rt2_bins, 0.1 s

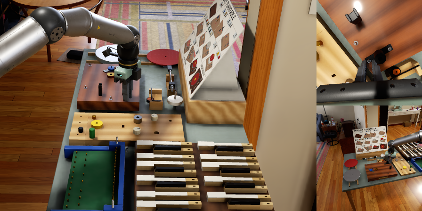R 526 483 826, 0 -1 -100, 46 89 0, 13. Base. Camera 544 -995 1673, 5 86 -51, 100 -3 5

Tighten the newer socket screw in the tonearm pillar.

0 128 128 128 128 128 125 226 128 128 128
